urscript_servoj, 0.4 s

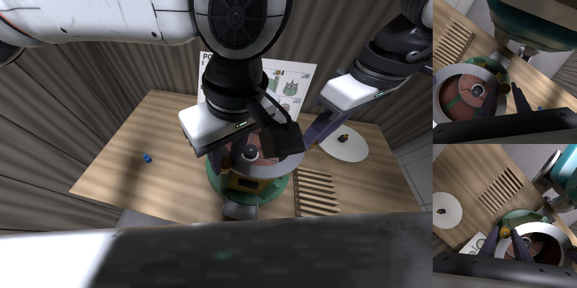R joints 106 63 -85 129 -72 100 45, 333 -246 236, 0 0 -100, -37 93 0, 37. L joints 106 8 -83 112 108 -92 -47, 282 -30 236, 0 0 -100, -46 89 0, 37. Torso joints 326. Base. Head -3 56. Camera 141 -3 523, 56 -3 -83, -5 -100 0
servoj([1.8487, 1.1071, -1.4880, 2.2452, -1.2652, 1.7497, 0.7880]) # right
rq_move(182) # right
servoj([1.8440, 0.1325, -1.4466, 1.9630, 1.8843, -1.6107, -0.8134]) # left
rq_move(182) # left
set_torso([0.326])
set_base([0.000, 0.000, 0.0000])
set_head([-0.0518, 0.9772])

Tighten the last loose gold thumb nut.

servoj([1.8005, 1.1107, -1.4339, 2.2475, -1.2744, 1.7675, -0.0417]) # right
rq_move(181) # right
servoj([1.9352, 0.1409, -1.5234, 1.9660, 1.9421, -1.5209, -0.0167]) # left
set_head([-0.0501, 0.9764])
